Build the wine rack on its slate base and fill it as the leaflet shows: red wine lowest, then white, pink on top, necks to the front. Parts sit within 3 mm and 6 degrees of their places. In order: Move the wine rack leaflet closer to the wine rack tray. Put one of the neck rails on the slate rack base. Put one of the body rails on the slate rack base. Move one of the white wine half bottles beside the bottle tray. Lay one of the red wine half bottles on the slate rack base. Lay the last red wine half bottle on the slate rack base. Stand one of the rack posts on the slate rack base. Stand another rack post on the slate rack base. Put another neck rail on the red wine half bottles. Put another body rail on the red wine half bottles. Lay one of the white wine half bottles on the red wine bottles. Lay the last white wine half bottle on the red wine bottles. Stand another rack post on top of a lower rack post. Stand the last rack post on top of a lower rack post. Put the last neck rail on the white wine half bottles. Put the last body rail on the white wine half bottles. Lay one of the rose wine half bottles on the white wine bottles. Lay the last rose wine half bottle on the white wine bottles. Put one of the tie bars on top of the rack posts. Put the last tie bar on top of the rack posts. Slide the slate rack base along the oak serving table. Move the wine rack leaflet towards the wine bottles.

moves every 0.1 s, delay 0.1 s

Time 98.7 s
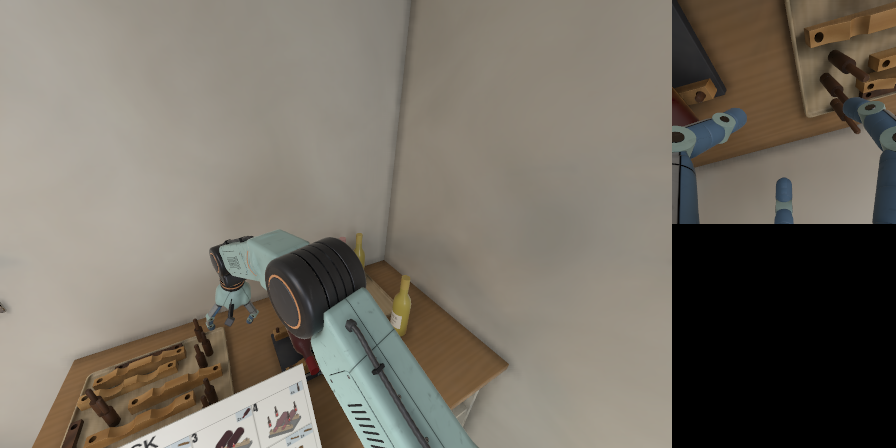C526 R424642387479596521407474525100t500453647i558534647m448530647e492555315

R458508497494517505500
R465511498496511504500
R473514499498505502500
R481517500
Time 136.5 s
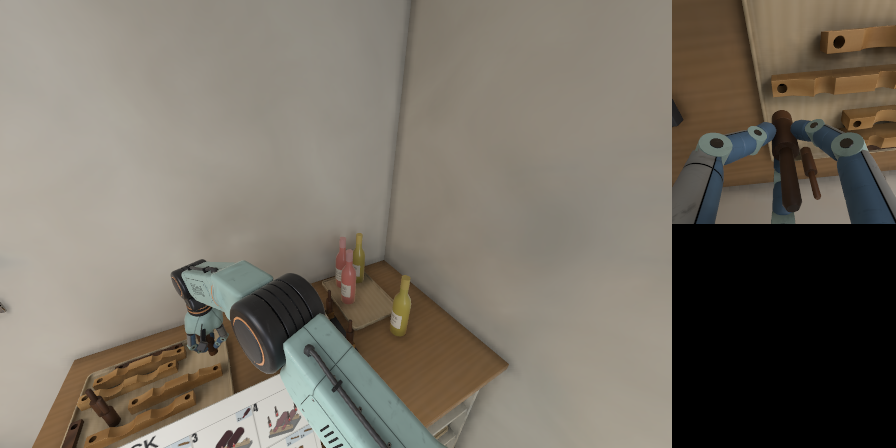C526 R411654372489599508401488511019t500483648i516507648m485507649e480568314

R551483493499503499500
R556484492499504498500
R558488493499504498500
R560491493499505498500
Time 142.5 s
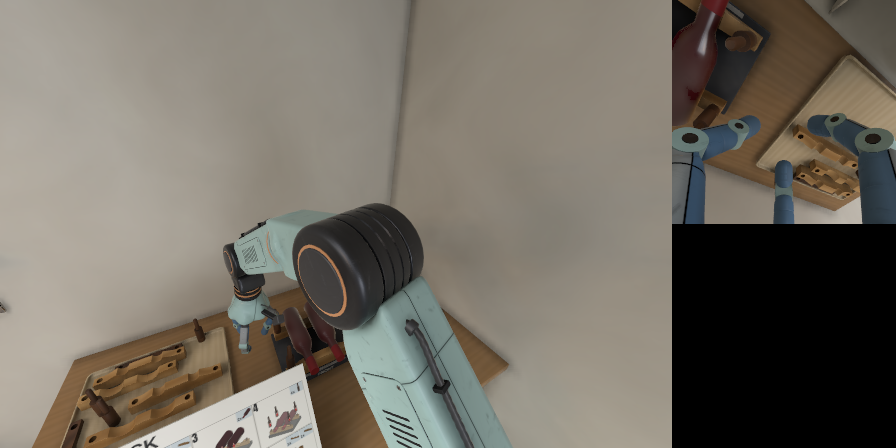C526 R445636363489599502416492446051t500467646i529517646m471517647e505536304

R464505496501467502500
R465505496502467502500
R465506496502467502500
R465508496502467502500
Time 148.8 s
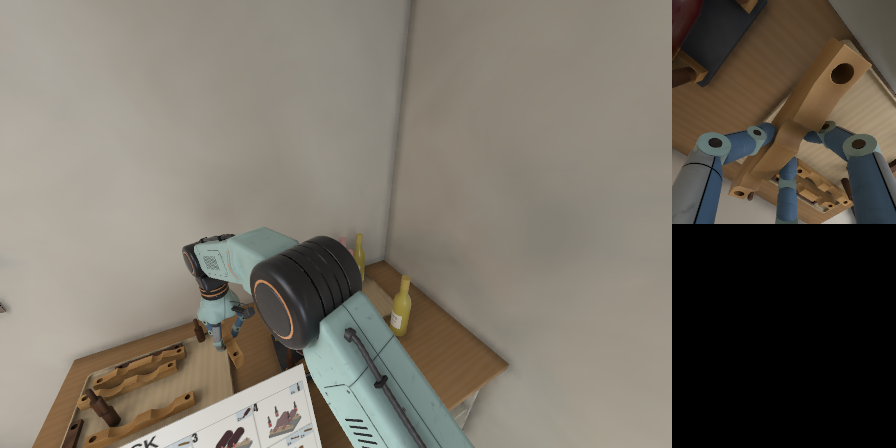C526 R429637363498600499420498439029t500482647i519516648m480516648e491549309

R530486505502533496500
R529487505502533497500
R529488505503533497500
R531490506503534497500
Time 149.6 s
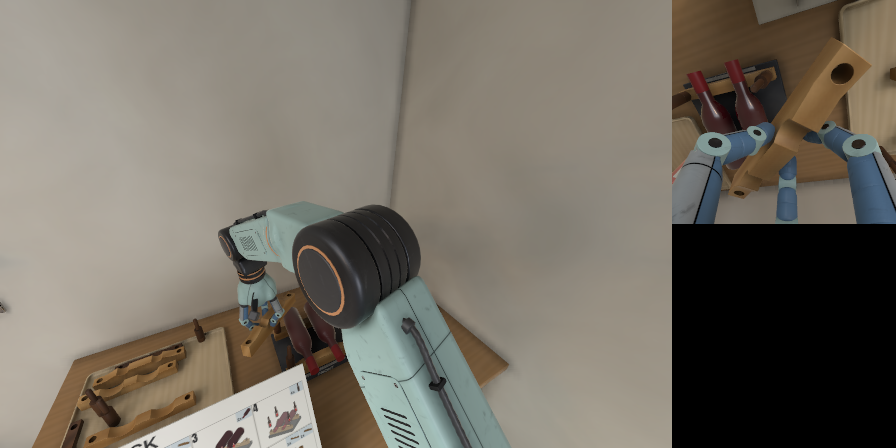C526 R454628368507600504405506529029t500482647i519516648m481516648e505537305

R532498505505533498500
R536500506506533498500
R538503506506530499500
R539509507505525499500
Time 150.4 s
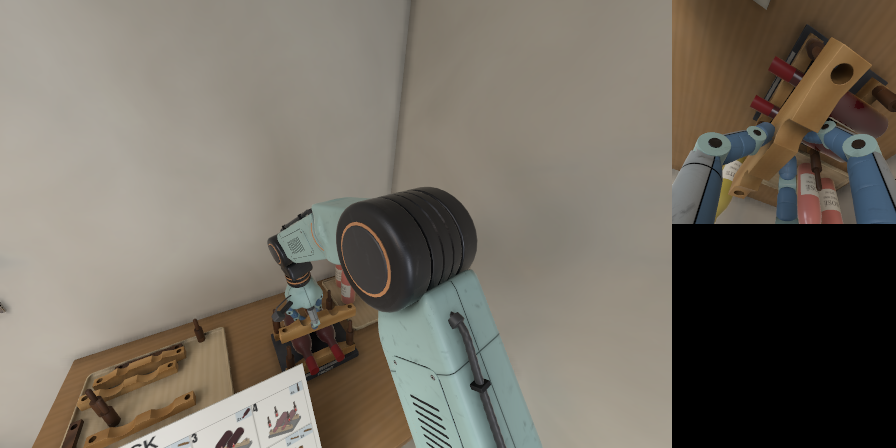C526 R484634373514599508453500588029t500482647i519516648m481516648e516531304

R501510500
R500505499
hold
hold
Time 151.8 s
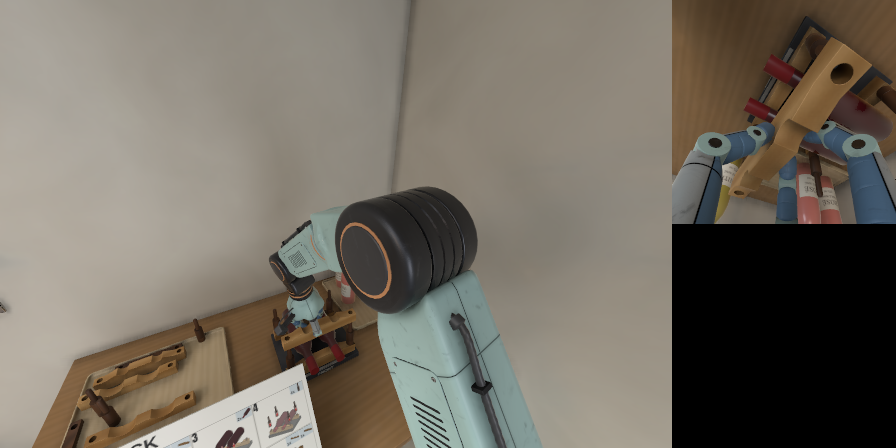C526 R484640373514598515452493588029t500482647i519516648m481516648e516531303

R501505500
R501505499
R500505500
R499505500
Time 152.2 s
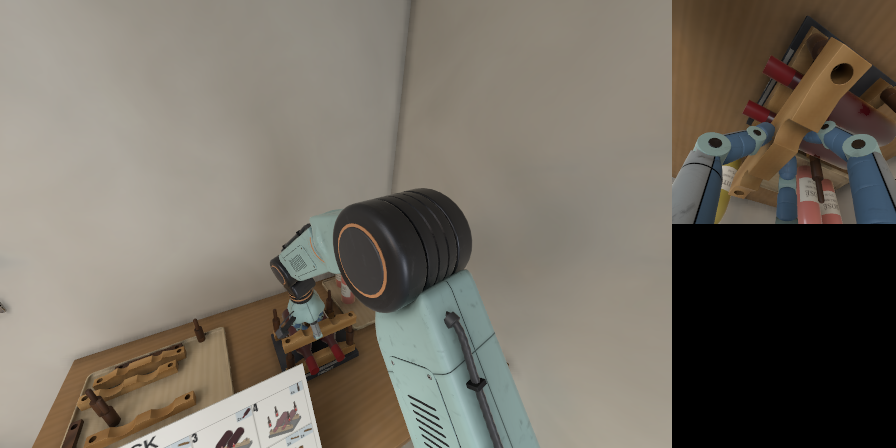C526 R484643373514598515452494588029t500482647i519516648m481516648e515532304

R500505500
R500505500
R500505500
R500505500
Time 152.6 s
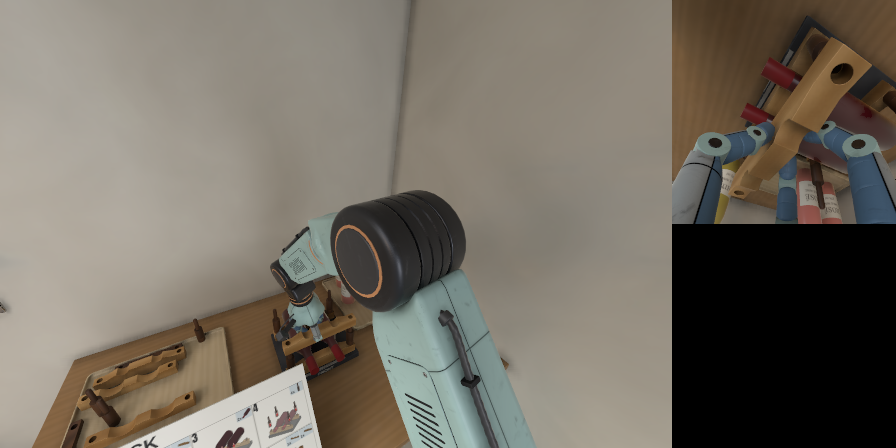C526 R484645373514598515452493588029t500482647i519516648m481516648e515533305

R500505500
R500506500
R500506499
R500505499
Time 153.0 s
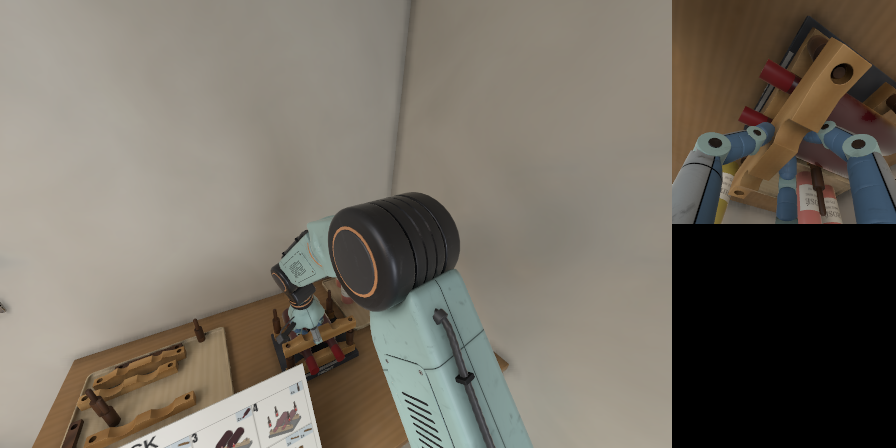C526 R484648373514598515452493588029t500482647i519516648m481516648e514534306

R500505500
R500505500
R500505500
R500504500
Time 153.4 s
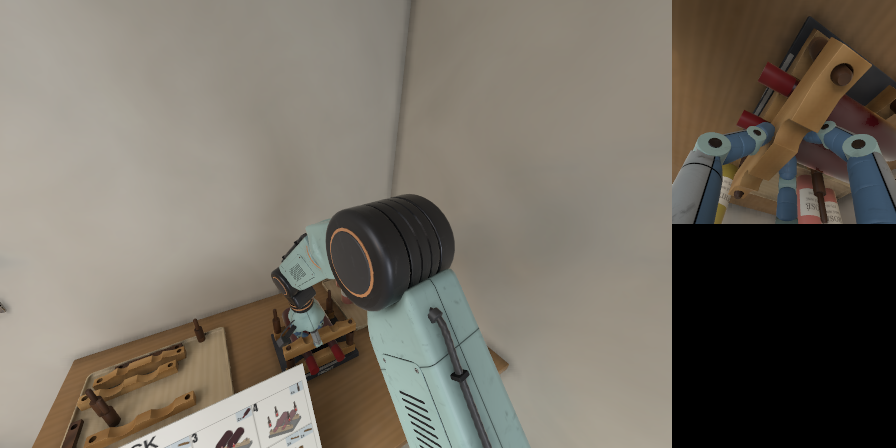C526 R484650373514598515452494588029t500482647i519516648m481516648e513534307

R500504500
R500503500
R500503500
hold
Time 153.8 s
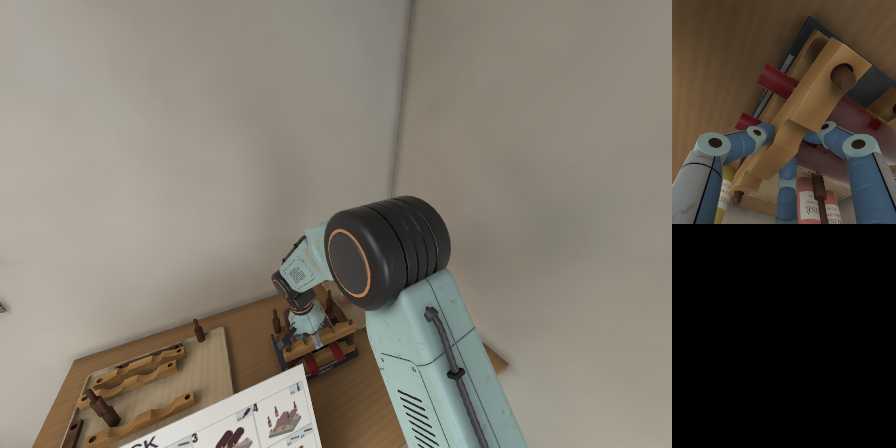C526 R484652373514598515452493588029t500482647i519516648m481516648e513535308

hold
Rt500521489i499496499m501496499
Rt500507497i500498500m500499500
Rt500499500i501500500m499500500
Rt500495501i502499500m497499500
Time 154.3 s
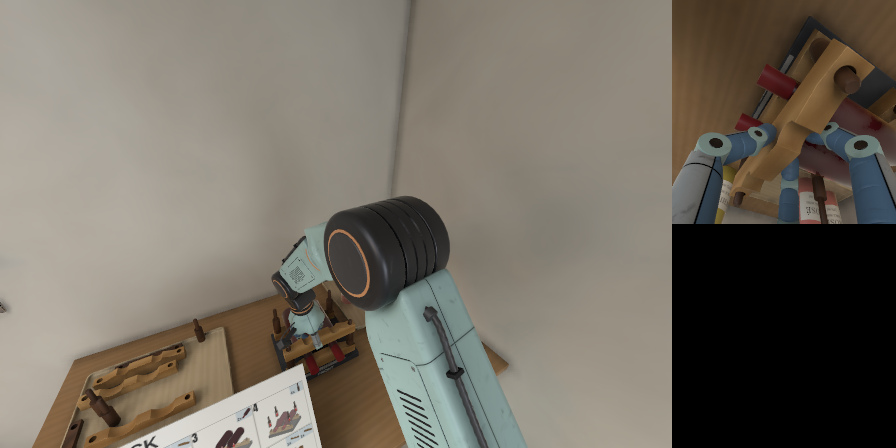C526 R484652373514598515452493588031t500483647i519519648m480519648e513535308

Rt500494500i504500499m495500499
Rt500481499i515504499m485504499
Rt500480498i516504498m485504498
Rt500487499i511502499m489502499
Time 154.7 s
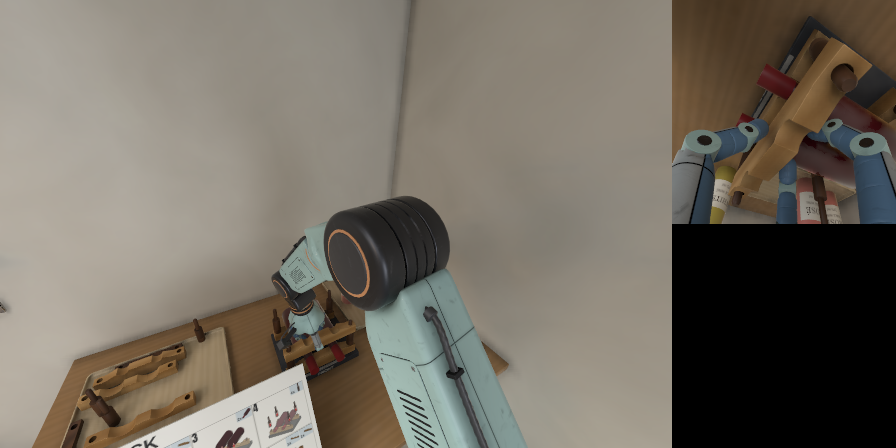C526 R484652373514598515452493588049t500470647i527520647m472520647e513535308

Ri503499499m498499499
Rt500501500i499498500m502498500
Ri498498500
Rt500501500
Ri499499500m501499500
hold
R500499500
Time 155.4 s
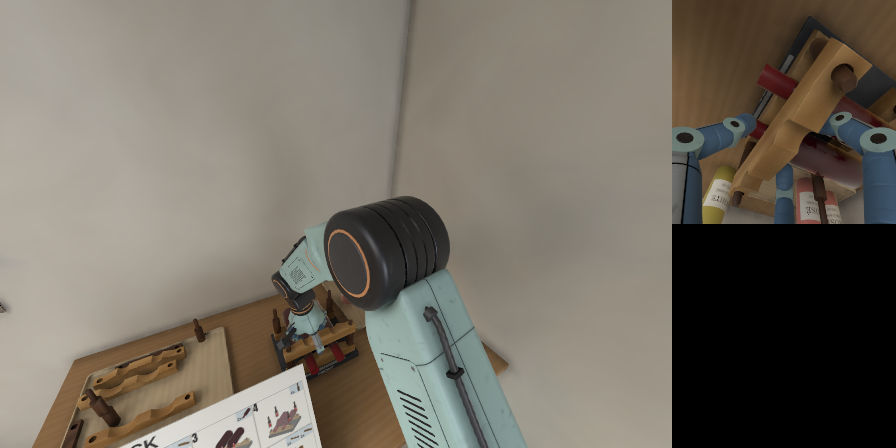C526 R484652373514598515452493588059t500463646i532519646m468519646e513535308

R500494500
R500487500
R498480499
R493474498
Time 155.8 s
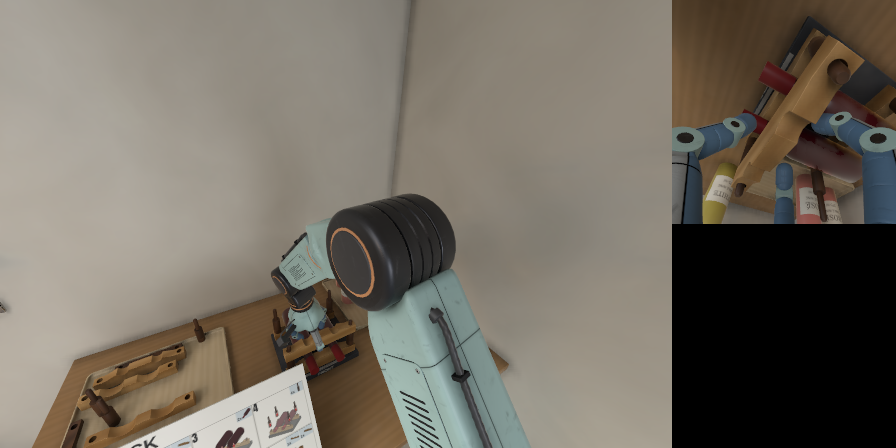C526 R484649373514598515452493588058t500463646i532519646m468519646e513534307

R480475493499500501500
R465478489498500502500
R453486486497500503500
R446493483496500505500
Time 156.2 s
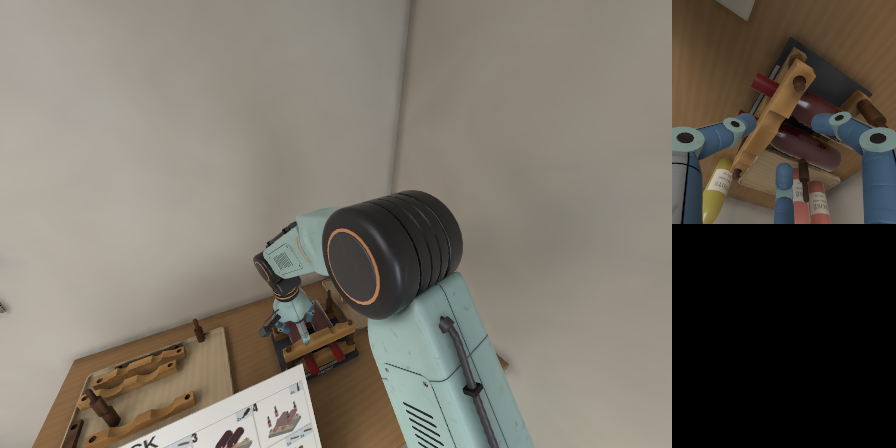C526 R475639370512598514452494588058t500463646i532519646m468519646e513532303

R443498482496500505500
R443501482496501506500
R443503482495501506500
R442505482495501506500
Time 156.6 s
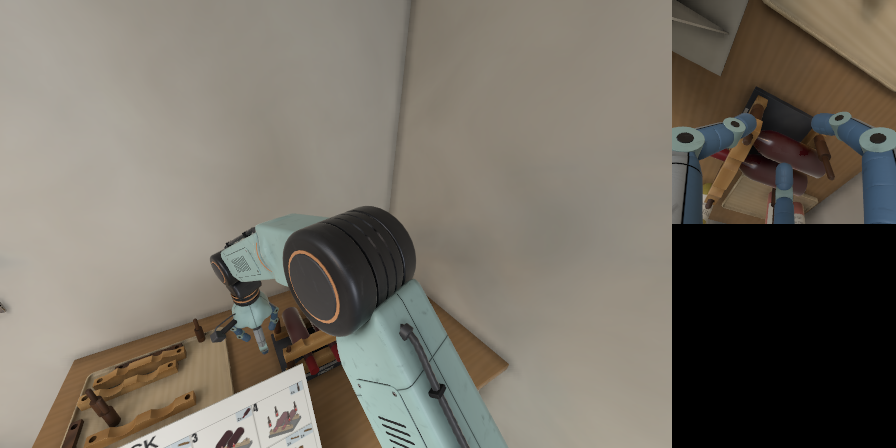C526 R448637361504600507454496588058t500463646i532519646m468519646e503536302

R442507482496501507500
R442508482496501507500
R444509482496501506500
R443512482495502506500
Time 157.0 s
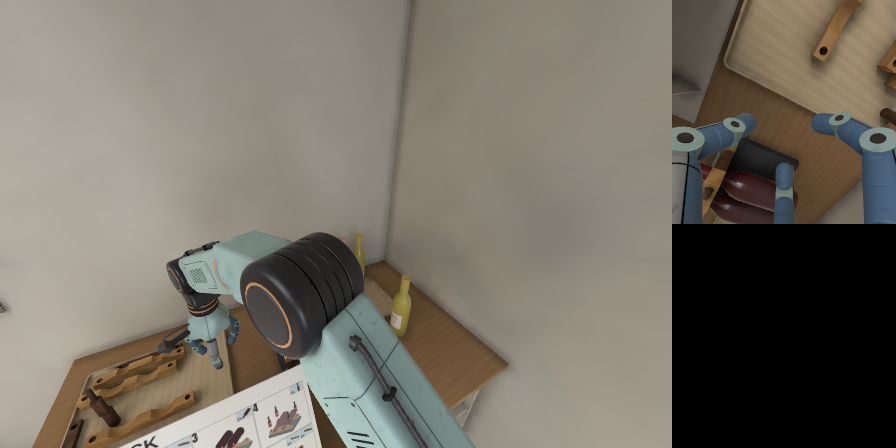C526 R422640353496600501455498589058t500463646i532519646m468519646e491545304

R444515482495502507500
R444518483496501507500
R448520484497500506500
R453521485497499504500
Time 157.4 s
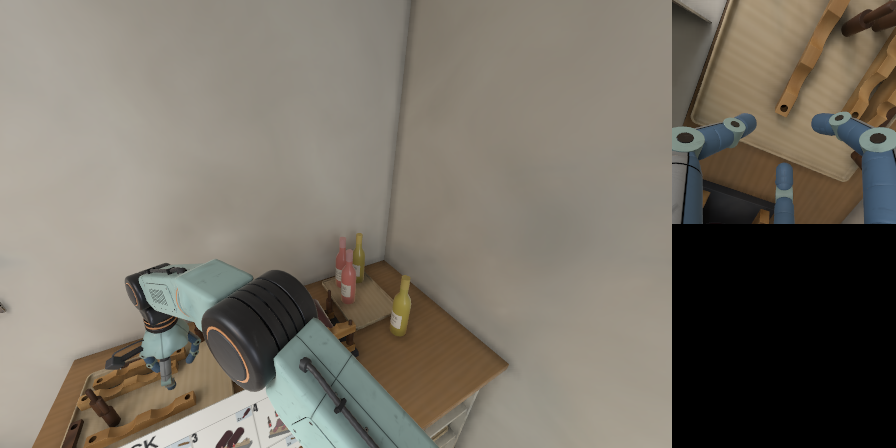C526 R398646345488599494457500590058t500463646i532519646m468519646e478559304

R460521488499497503500
R470520492500497503500
R480521495500498502500
R487520497
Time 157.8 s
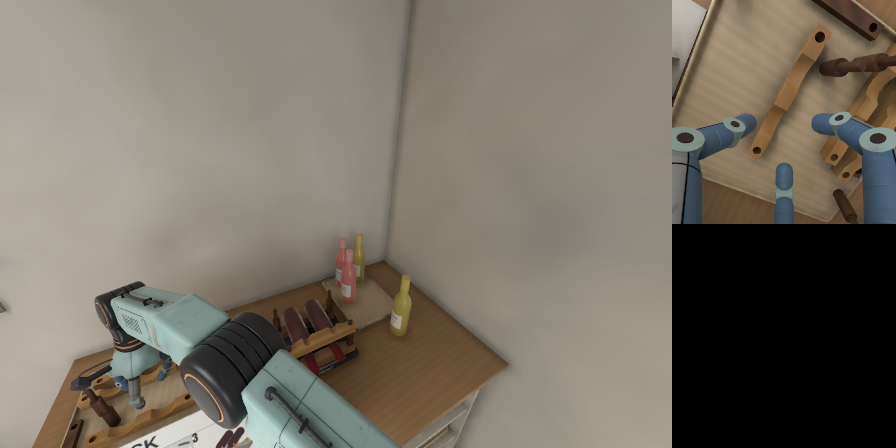C526 R384654340486599492454501589058t500463646i532519646m468519646e468577304

R493516499500499501500
R497511500
R500505500
hold
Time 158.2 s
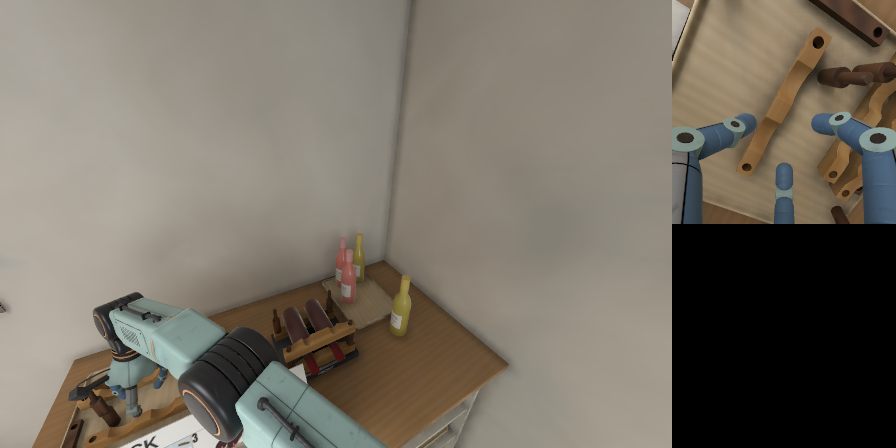C526 R380661339485598492453500588058t500463646i532519646m468519646e465585304

hold
hold
R500504501t500503499i496498499m504497499
R500510501t500513497i483490495m517490495
R500519500t500504500i494496499m506496499
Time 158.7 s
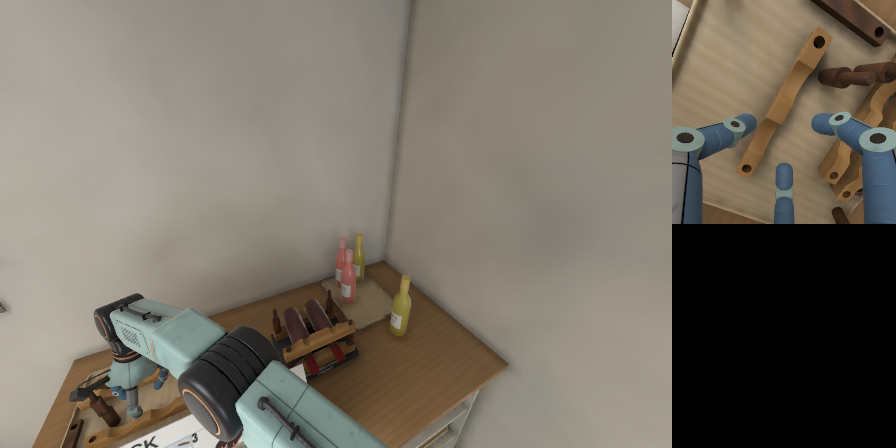C526 R380662339485598492453500588057t500463646i532519646m469518646e465585304

R499525500501500500500t500515496i482489493m518489493
R499528500t500496502i507504503m493504503
R499526499
R500521500
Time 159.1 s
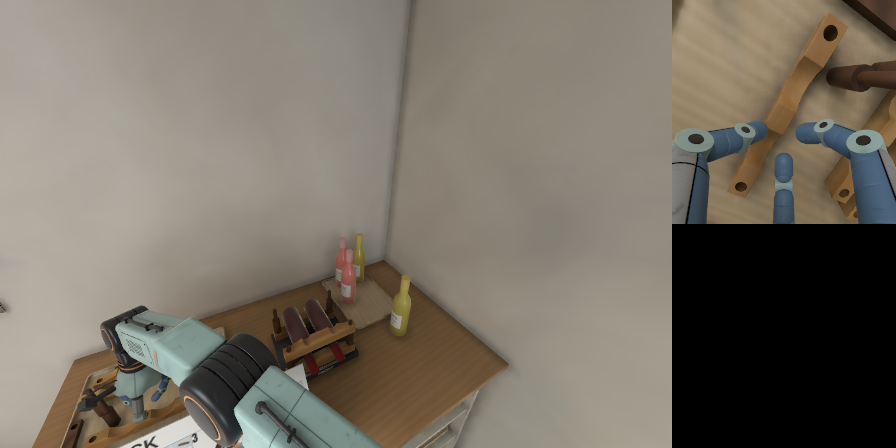C526 R380670339485599492453500588029t500474644i518510643m482510643e464589304

R500517501
R500511501m498501500
R500507500
hold
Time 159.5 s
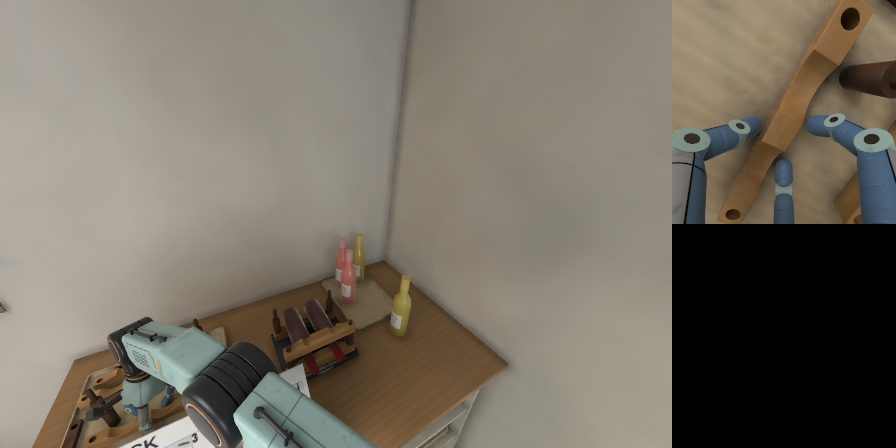C526 R380679339485599492453500588049t500467647i528516647m472516647e463594305

hold
hold
hold
Rt500511500i491495500m509495500
Rt500516501i490494500m510494500
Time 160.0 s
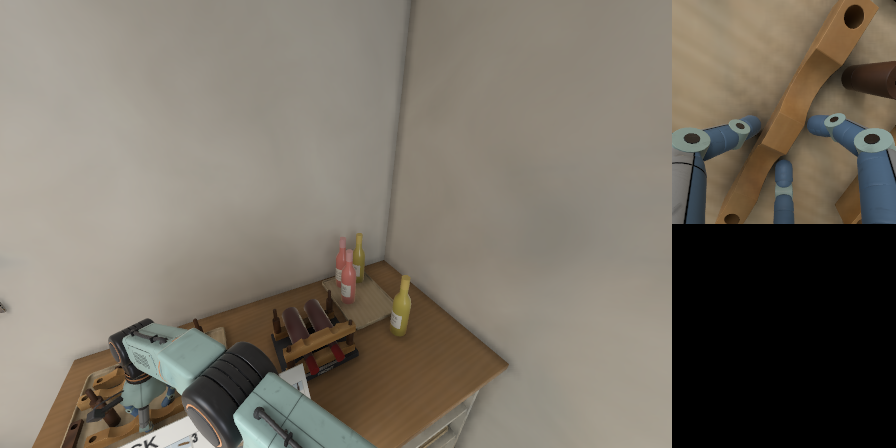C526 R380680339485599492453499588050t500467647i529517647m472516647e463594305

Rt500520497
Rt500522494i494497500m506496500
Rt500525489i493494498m508493498
Rt500526488i490489496m511489497
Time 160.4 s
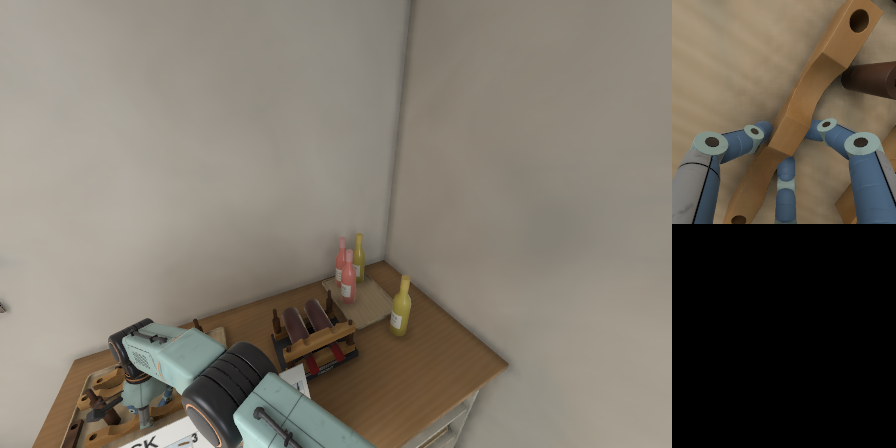C526 R380680339485599492453499588032t500481647i521516648m479516648e463594305

Rt500526486i488482494m511483495
Rt500527484i489477491m510478492
Rm511477492
Ri489477491m511477491
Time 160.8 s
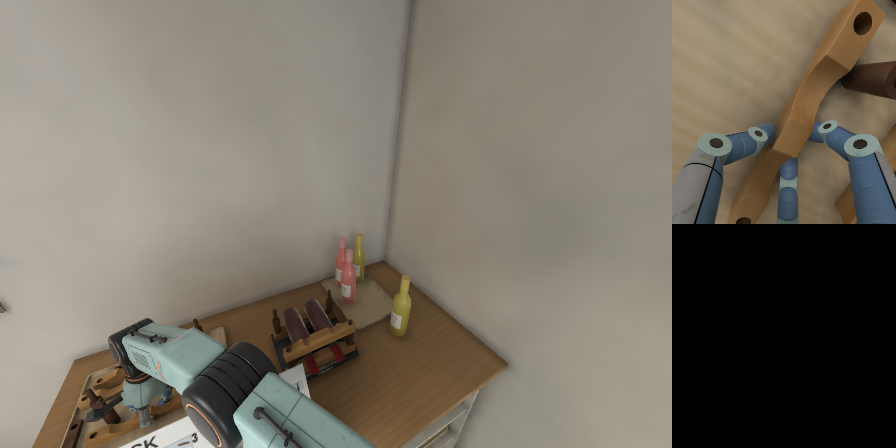C526 R380680339485599493453499588030t500484647i520517648m480517649e463594305

hold
hold
R500494500
R500486500
R501475500
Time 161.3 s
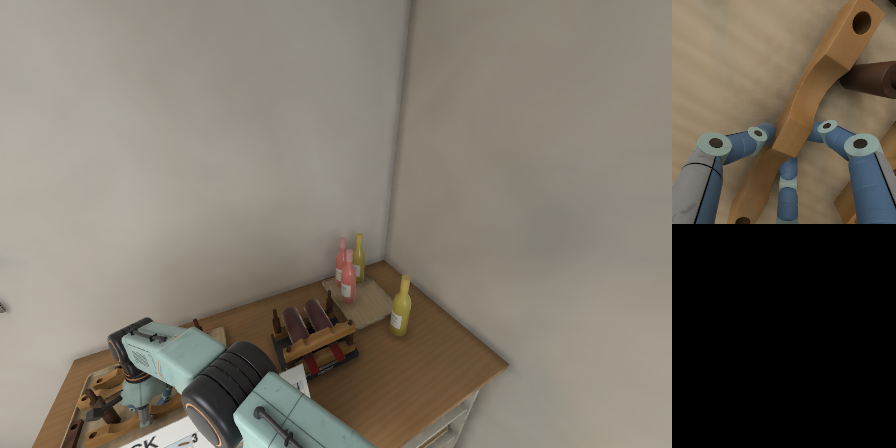C526 R380678339485599492453499588030t500483647i520517648m480517648e463593304

R502466501
R504454503500498500500
R508444506500497500500
R517443513500496500500
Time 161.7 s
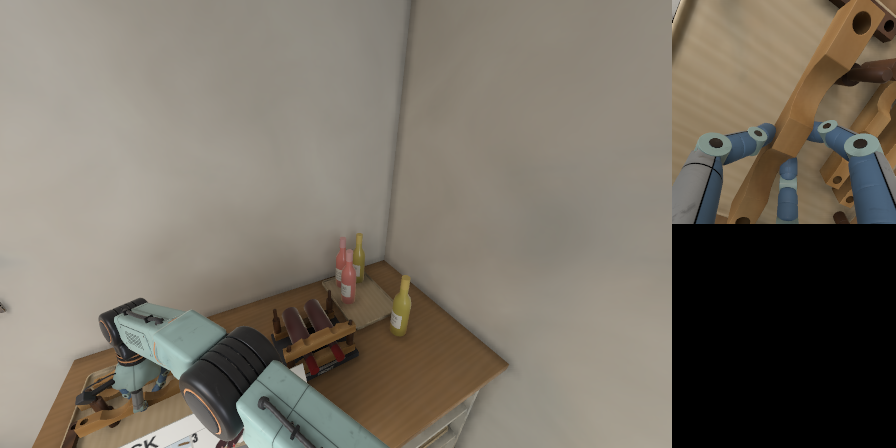C526 R381665340485599492452499588030t500483647i520517648m480517648e465585304

R527450520500496500500
R537462528500497500500
R544474533500498500500
R549485536
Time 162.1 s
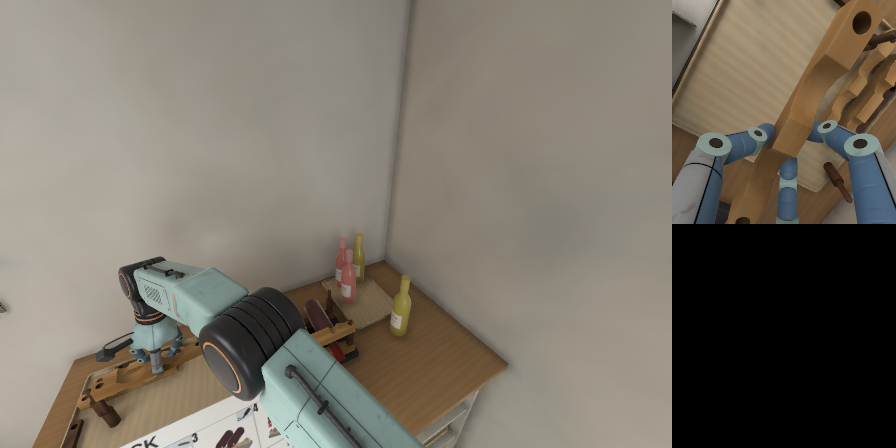C526 R394642350484598492447498585030t500483647i520517648m480517648e474568307

R551492538
R552494538
R550494537
R550493537
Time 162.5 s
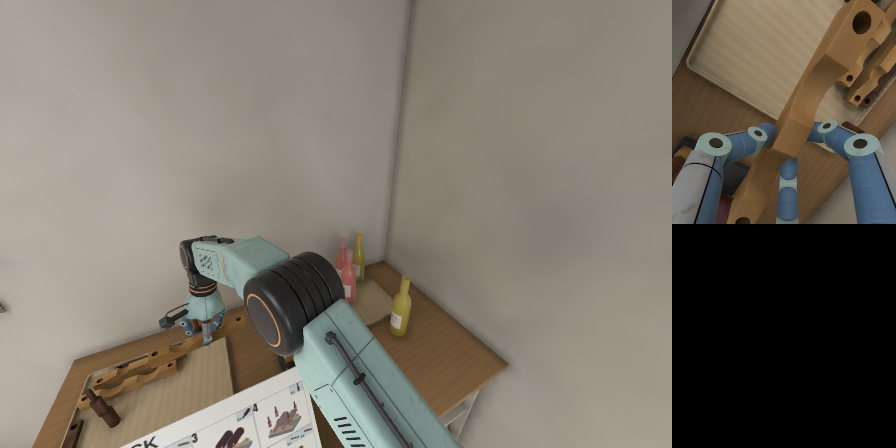C526 R416638366484598492447498585030t500483647i520517648m480517648e487558313

R550494538
R550494538
R550493538
R551493538
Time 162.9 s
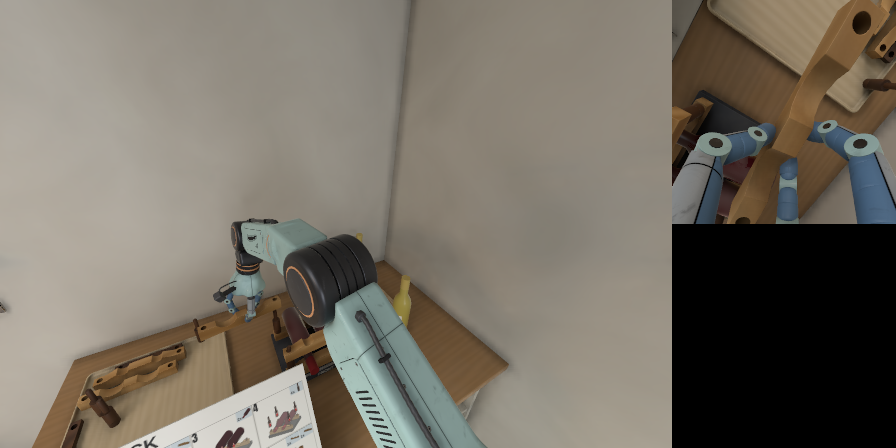C526 R435636381484598492447498585030t500483647i520517648m480517648e498554320

R552494538
R550496537500502500500
R547497535500503499500
R541501532500504499500
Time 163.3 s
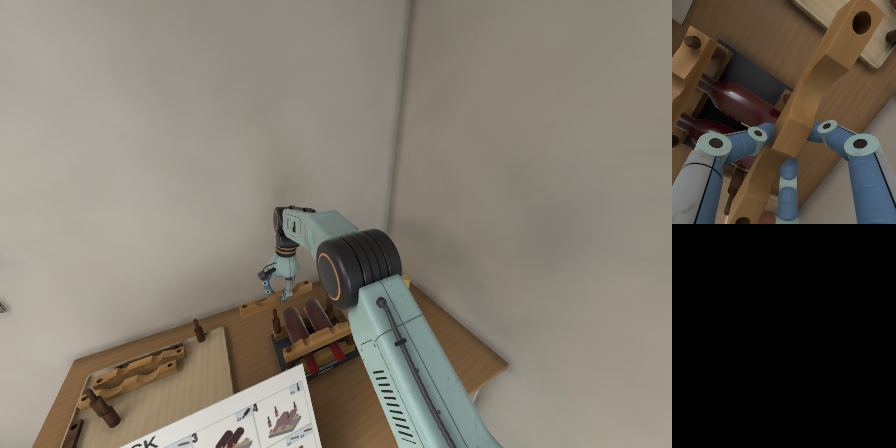C526 R458633398484598492448498585030t500483647i520517648m481517648e508555327

R534507526499505499500
R524513518499504499500
R515518510500503500500
R507517504500502500500
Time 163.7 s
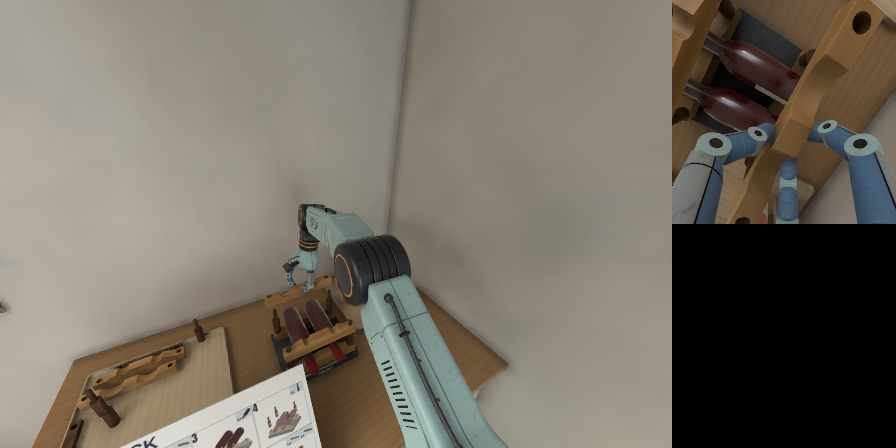C526 R473636409484598491453500588030t500483647i520517648m481517648e514561334

R502511501
R500505500
R500501500
hold
